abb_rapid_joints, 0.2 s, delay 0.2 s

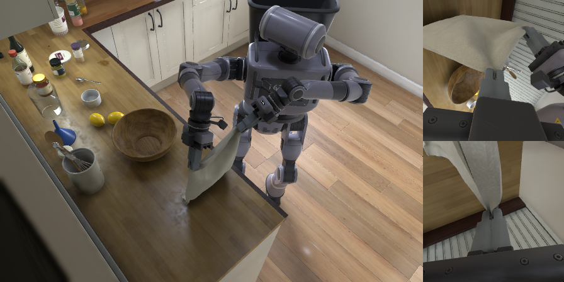R joints 122 33 -100 50 -88 87 -117, 629 -348 330, 49 -9 -87, 65 70 29, 4. L joints 119 -4 -85 62 -73 51 -75, 490 -199 363, 36 -73 -58, 35 -47 81, 3. Torso joints 387. Camera 1218 -272 1193, -62 -2 -78, -7 100 2
T_ROB_R: MoveAbsJ [122.2,32.8,-100.0,50.5,-87.6,86.5,-117.1], vmax, fine, tool0;
T_ROB_R: g_MoveTo 3.6;
T_ROB_L: MoveAbsJ [118.7,-4.3,-84.9,62.1,-73.0,50.8,-74.9], vmax, fine, tool0;
T_ROB_L: g_MoveTo 3.4;
Set_torso [387.0];

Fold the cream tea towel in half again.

T_ROB_R: MoveAbsJ [114.3,29.8,-99.9,52.9,-90.8,73.7,-110.7], vmax, fine, tool0;
T_ROB_R: g_MoveTo 0.0;
T_ROB_L: MoveAbsJ [116.0,-1.0,-91.5,63.8,-77.4,52.6,-75.5], vmax, fine, tool0;
T_ROB_L: g_MoveTo 4.6;
